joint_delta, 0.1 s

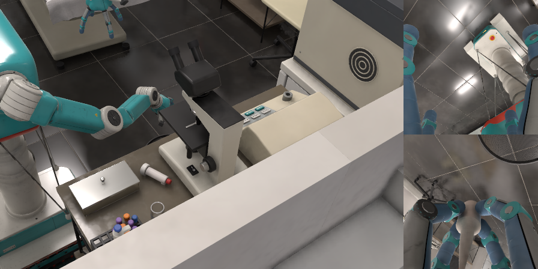R joints 49 13 -47 46 -154 41 117, 646 -130 586, 57 15 -81, -28 96 -2, 19, tips 0 -17 122, 16 0 123, 0 15 123, -15 0 123. L joints 117 21 -69 73 -69 100 -10, 418 -48 1054, 0 0 -100, 0 -100 0, 126, tips 0 73 123, 73 0 123, 0 -73 123, -73 0 123. Torso joints 342. Camera -147 -1365 2056, 42 53 -74, 82 -57 6

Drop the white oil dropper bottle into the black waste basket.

R495507524532482523496485t500514493i480497489m501484492r519496490 L510502509502499508506500 T475
